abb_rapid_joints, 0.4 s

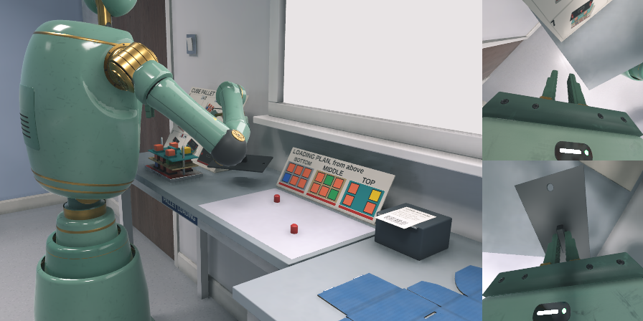R joints 46 41 -43 126 95 -126 -19, 449 -185 90, 22 12 -97, 82 51 25, 11. L joints 96 84 -88 121 121 -105 20, 403 401 156, 1 0 -100, -77 -64 -1, 20. Torso joints 255. Base. Camera -352 -1349 441, 55 79 -25, 82 -57 0
T_ROB_R: MoveAbsJ [45.7,41.3,-42.7,125.6,95.2,-126.0,-18.8], vmax, fine, tool0;
T_ROB_R: g_MoveTo 11.2;
T_ROB_L: MoveAbsJ [95.7,84.1,-87.7,120.6,120.8,-105.1,19.7], vmax, fine, tool0;
T_ROB_L: g_MoveTo 20.2;
Set_torso [255.0];
Set_base [0.0,0.0,0.0];

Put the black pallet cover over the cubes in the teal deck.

T_ROB_R: MoveAbsJ [41.9,44.3,-38.3,130.2,92.4,-121.5,-38.8], vmax, fine, tool0;
T_ROB_R: g_MoveTo 0.0;
T_ROB_L: MoveAbsJ [95.8,84.1,-87.6,120.6,120.9,-105.3,19.8], vmax, fine, tool0;
Set_base [0.1,0.0,0.0];
